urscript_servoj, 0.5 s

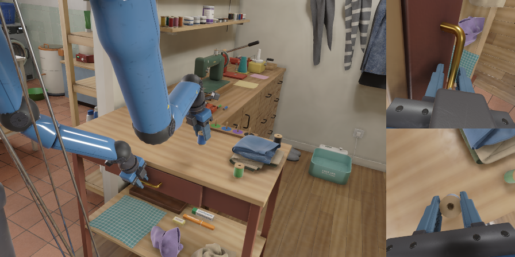R joints -12 20 80 -11 -80 -150, 624 -143 936, 35 -12 -93, -31 -95 0, 35. L joints -32 4 59 -27 -38 -40, 480 38 735, 53 0 -85, -85 0 -53, 26. Torso joints 795. Base. Camera -302 -546 1419, 82 40 -42, 46 -88 7
servoj([-0.2090, 0.3411, 1.3907, -0.1893, -1.4028, -2.6192]) # right
rq_move(160) # right
servoj([-0.5621, 0.0765, 1.0278, -0.4708, -0.6670, -0.7062]) # left
rq_move(185) # left
set_torso([0.795])
set_base([0.000, 0.000, 0.0000])

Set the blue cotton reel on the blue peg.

servoj([-0.2094, 0.3405, 1.3925, -0.1897, -1.4037, -2.6190]) # right
rq_move(176) # right
servoj([-0.5709, 0.0538, 1.0679, -0.4649, -0.6866, -0.7086]) # left
set_base([0.000, 0.000, 0.0002])
